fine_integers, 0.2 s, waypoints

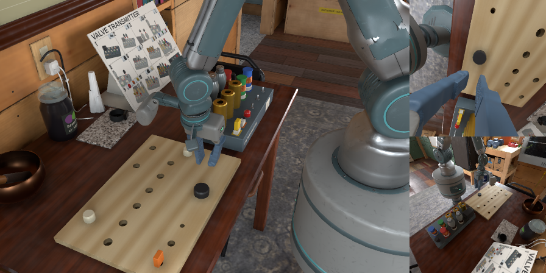R 388 145 123, 5 -22 -97, 98 22 0, 20. Camera -32 694 696, 48 -64 -59, -80 -60 0
38803,14549,12257,18478,23105,-2061,1963

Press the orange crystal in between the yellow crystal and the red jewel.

35718,26132,10171,18568,23218,-1951,1963
